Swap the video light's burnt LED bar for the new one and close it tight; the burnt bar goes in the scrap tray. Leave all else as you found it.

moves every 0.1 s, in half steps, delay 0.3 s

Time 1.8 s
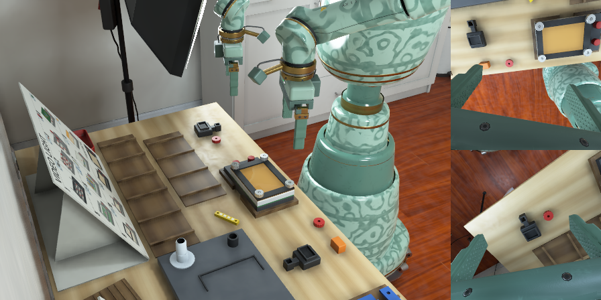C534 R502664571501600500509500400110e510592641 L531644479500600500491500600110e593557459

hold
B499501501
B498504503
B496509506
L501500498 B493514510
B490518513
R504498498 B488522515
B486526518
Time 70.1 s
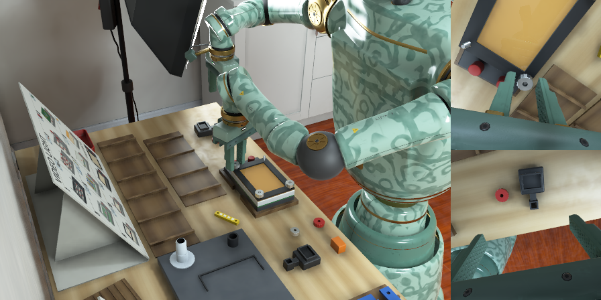C534 R495676571500600500455500590110e528634634 L502689510500600500433500426028e542638449

L502500501
hold
hold
hold
L500498500499500502482
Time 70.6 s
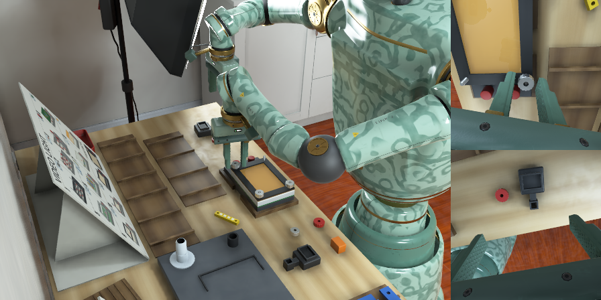C534 R495676571500600500455500590110e528634634 L502689510500600500402500479028e543641451

hold
hold
hold
L500500500500490500500
L500500500500450500500
L501500498500406500500
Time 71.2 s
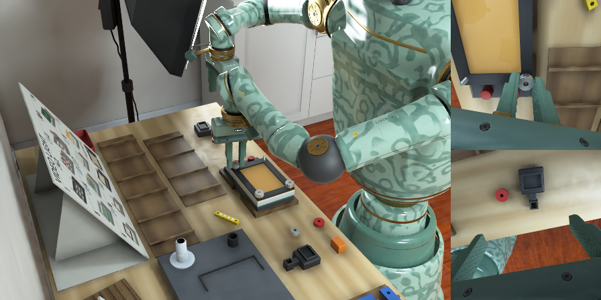C534 R495676571500600500455500590110e528634634 L502689510500600500402500479018e543641451

L501500498500384500500
L501500498500378500500
L502500501500378500500
L502500499500380500500
L502500499500380500500
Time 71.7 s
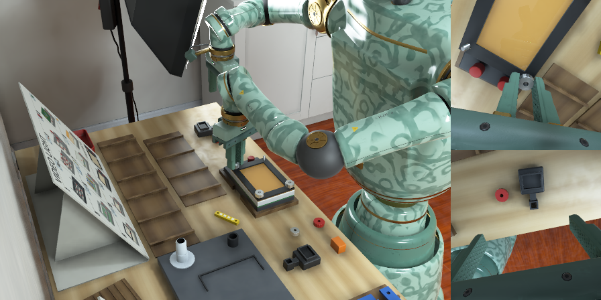C534 R495676571500600500455500590110e528634634 L502689510500600500430500429018e542637450

L502500499500378500500e495484497
L502500499500378500500
L502500499500380500500
L502500499500380500500
L502500499500380500500
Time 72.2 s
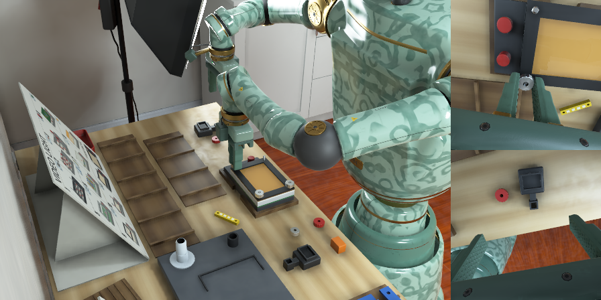C534 R495676571500600500455500590110e528634634 L502689510500600500545500411018e540632448

L502500499498380499500
L502500499498378499500
L502500499500378500500
L502502499500380500500
L503502497498380499500
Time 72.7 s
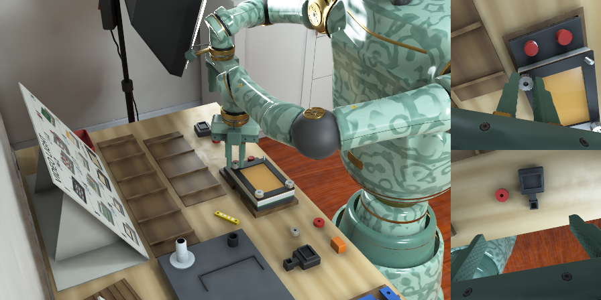C534 R495676571500600500455500590110e528634634 L502688510500600500600500501018e538625448

L503502497498380499500
L505502497500380500500
L504502499500380500500
L502502499498378499500
L504502499498378499500
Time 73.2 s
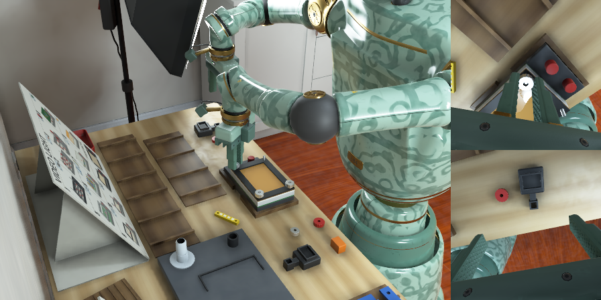C534 R495676571500600500455500590110e528634634 L502688510500600500542500591018e537617449

L505502497500380500500
L503502497500388500500
L503498497498430499500
L504494499498474499500
L502492499
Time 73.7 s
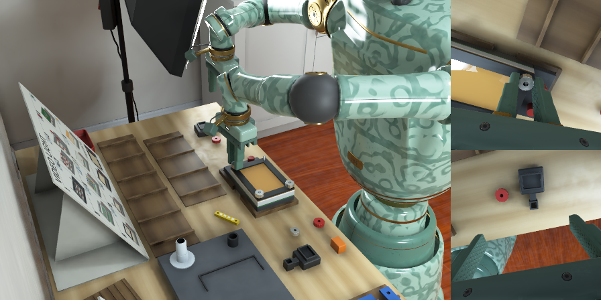C534 R495676571500600500455500590110e528634634 L502688510500600501437499577018e536608451

hold
L502498499
hold
L503494497500504500500
L506472491500518500500
L509452482498536499500
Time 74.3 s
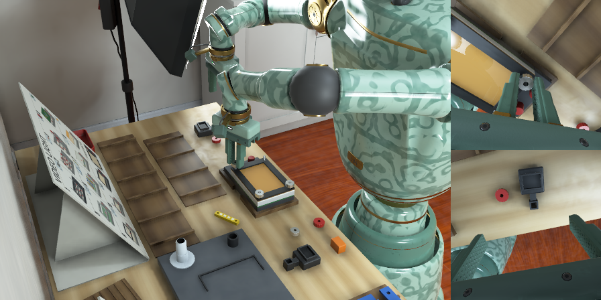C534 R495676571500600500455500589110e528634634 L502687510500600500421500562018e537605453

L520458456498558499500
L531478429499576498500
L545498398495584497500
L556516372489584495500
L501500494500500500500 B500500500
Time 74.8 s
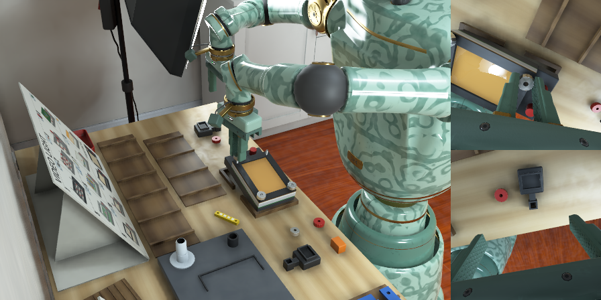C534 R495676571500600500455500590110e528634634 L503680507499600502439498579018e538602446

hold
hold
L504502493
hold
hold
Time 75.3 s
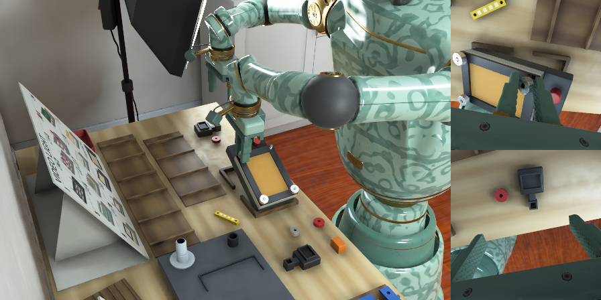C534 R495676571500600500456500590110e528634634 L506676501497600506461494592019e540602437

L501502496
L500500498
L500500498
hold
L500500500
L500504502496502499500
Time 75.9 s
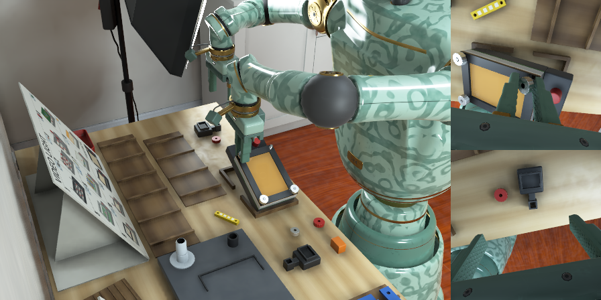C534 R495676571500600500456500590110e528634634 L506676502498600505462494592019e539601437

L499504504494502499500
L500506506493502496500
L500506506493502496500
L500506506495502497500
L499506506494502499500
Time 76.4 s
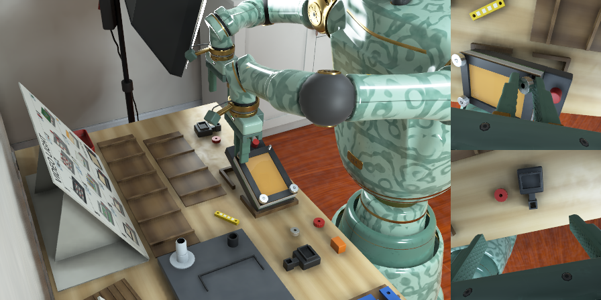C534 R495676571500600500456500590110e528634634 L505677502498600503462497592019e539602439

L499506506492502498500
L500506506493502496500
L501506504495502497500
L501506504495500497500
L501506504493500496500
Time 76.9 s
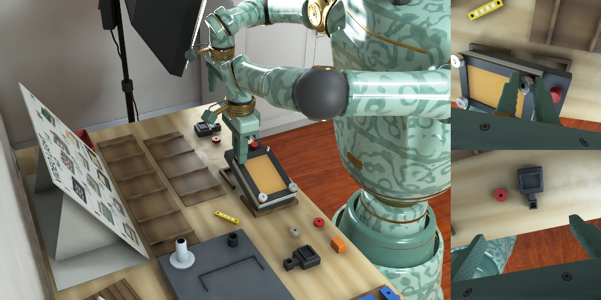C534 R495676571500600500456500590110e528634634 L505679504501600498462502592019e537602446

L501506504492502498500
L499508504494502499500
L499508504495502497500
L501508502493502496500
L501508502493502496500
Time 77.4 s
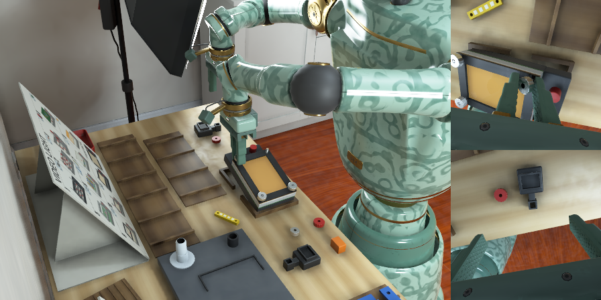C534 R495676571500600500456500590110e528634634 L504681506504600491462510592019e537604451

L501508502493502496500
L501508502493502496500
L502508500494502499500
L502508500494500499500e499518512
L502508500493500496500e500522515
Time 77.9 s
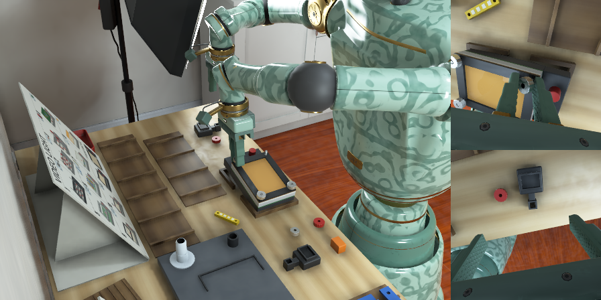C534 R495676571500600500456500590110e528634634 L504684507507599487463515592019e536606457

L500510500493502496500e499522518
L500508500493502496500e499522518
L502508500493502496500e502518517
L502508500492502498500e502524515
L500508500494502499500e501536511
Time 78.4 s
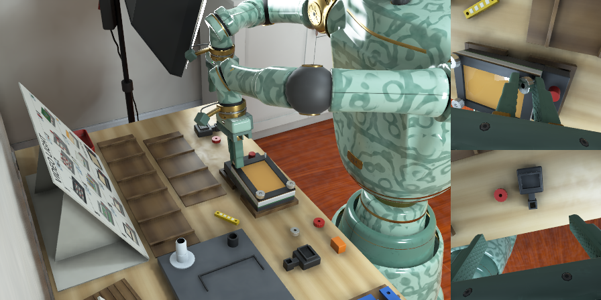C534 R495676571500600500456500590110e528634634 L503687508510598481463521591019e536610461

L500508500495502497500e504536509
Le503520505
L503500497498500500500
hold
hold
